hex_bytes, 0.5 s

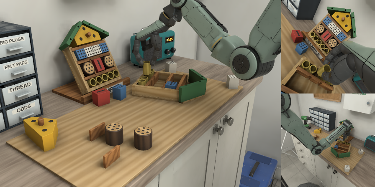R 26 346 1107, 0 100 0, -95 0 31, 21, tips 19 35 148, 31 76 150, 8 75 149, -13 52 68. Base. Camera 469, 0 40 92, 100 0 0

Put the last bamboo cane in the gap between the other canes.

80080A89C7F78377E9F29800800800800800800800800800800800800800800800
